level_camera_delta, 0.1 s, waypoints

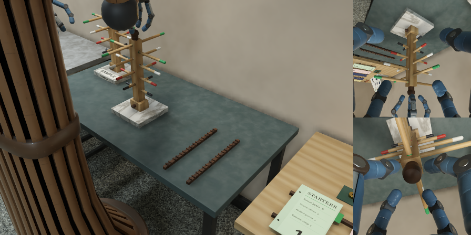R -173 462 1356, 0 100 0, 22 0 98, 60, tips 0 -40 179, 40 0 178, 0 39 179, -39 0 179. L -513 491 1396, 54 84 -6, -51 39 77, 120, tips 0 70 179, 70 0 179, 0 -70 179, -69 0 179. Camera 1657, 0 56 83, 100 -1 0

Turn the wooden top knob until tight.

R509488488499502500499t500500500i500500500m500500500r500500500 L500500500500500500499i499500500m500500500r500500500
